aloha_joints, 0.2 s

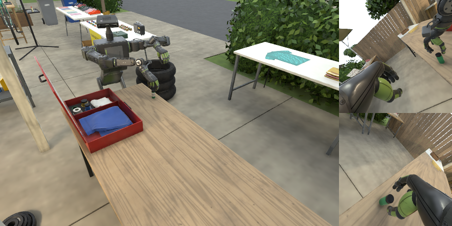R joints 93 -10 -87 45 72 -61 31, 622 146 95, 0 0 -100, 88 47 0, 50, tips 15 15 125, 24 80 126, 7 79 125, -10 40 66, -22 39 59. L joints 96 85 -72 137 58 -78 62, 431 335 205, 34 6 -94, -93 -17 -34, 24, tips 15 -27 125, 21 -66 125, 4 -66 125, -12 -67 122, -28 -68 110. Torso joints 300. Base. Camera 1971 -434 890, -72 39 -58, 47 88 0
[1.678, 1.490, -1.264, 2.383, 1.006, -1.358, 1.085, 0.25, 0.015, -0.027, 0.125, 0.021, -0.066, 0.125, 0.004, -0.066, 0.125, -0.012, -0.067, 0.122, -0.028, -0.068, 0.110, 1.615, -0.172, -1.517, 0.779, 1.251, -1.060, 0.540, 0.52, 0.015, 0.015, 0.125, 0.024, 0.080, 0.126, 0.007, 0.079, 0.125, -0.010, 0.040, 0.066, -0.022, 0.039, 0.059, 0.300, 0.000, 0.000, 0.000]

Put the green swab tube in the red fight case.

[1.678, 1.491, -1.263, 2.383, 1.008, -1.358, 1.085, 0.25, 0.015, -0.027, 0.125, 0.021, -0.067, 0.125, 0.004, -0.066, 0.125, -0.012, -0.067, 0.122, -0.028, -0.069, 0.110, 1.606, -0.173, -1.520, 0.776, 1.245, -1.052, 0.540, 0.51, 0.015, 0.016, 0.125, 0.024, 0.078, 0.126, 0.007, 0.079, 0.125, -0.010, 0.040, 0.065, -0.021, 0.039, 0.059, 0.300, 0.000, 0.000, 0.001]
